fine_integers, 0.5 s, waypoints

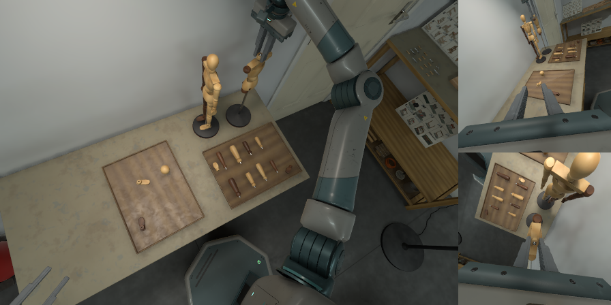R 502 -708 427, 0 -1 -100, 97 -25 1, 20. L 593 158 325, 14 -88 -45, -96 -1 -28, 38. Base. Camera 352 -104 1028, 7 -37 -93, -84 -53 14
50206,-70848,42747,24720,19223,-68,2048,59284,15807,32497,14848,-17424,12091,3780,0,0,0

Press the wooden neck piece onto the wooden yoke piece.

50261,-70887,41988,24709,19216,-47,0,59314,15775,32482,14811,-17367,12118,3780,-45,-59,-4
